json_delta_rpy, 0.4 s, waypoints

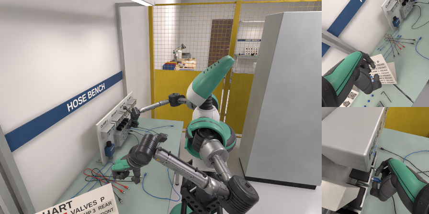R 613 -303 107, 47 21 -86, -7 -96 -28, 8, tips 15 30 106, 18 61 108, 7 45 63, -10 43 57, -22 42 52. L 290 482 380, 0 0 -100, -91 42 0, 10, tips 17 -29 107, 18 -65 108, 6 -44 74, -10 -40 66, -21 -39 60. Base. Camera 77 950 886, 18 -90 -40, -98 -20 -1

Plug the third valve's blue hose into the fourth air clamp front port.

{"right": {"position": {"x": -2.0, "y": -0.4, "z": 2.0}, "rotation": {"roll": 0.3, "pitch": 0.0, "yaw": -0.3}, "grip": 0.11, "thumb": {"thumb_x": 2.2, "thumb_y": -1.3, "thumb_z": 0.5}, "index": {"index_x": -0.8, "index_y": 4.9, "index_z": -0.3}, "middle": {"middle_x": -1.0, "middle_y": -1.7, "middle_z": 10.4}, "ring": {"ring_x": 0.0, "ring_y": -1.8, "ring_z": 4.6}, "little": {"little_x": -0.1, "little_y": -1.9, "little_z": 4.3}}, "left": {"position": {"x": -0.1, "y": -0.1, "z": 0.1}, "rotation": {"roll": 0.3, "pitch": 0.1, "yaw": 0.0}, "thumb": {"thumb_x": -0.1, "thumb_y": 0.2, "thumb_z": -0.7}, "index": {"index_x": -0.5, "index_y": 0.2, "index_z": 0.2}, "middle": {"middle_x": -0.1, "middle_y": -0.3, "middle_z": 0.5}, "ring": {"ring_x": -0.6, "ring_y": 0.5, "ring_z": -0.2}, "little": {"little_x": 0.5, "little_y": -0.6, "little_z": -0.3}}, "base": {"forward": 0.2, "left": 0.2, "turn_left": 0.0}}
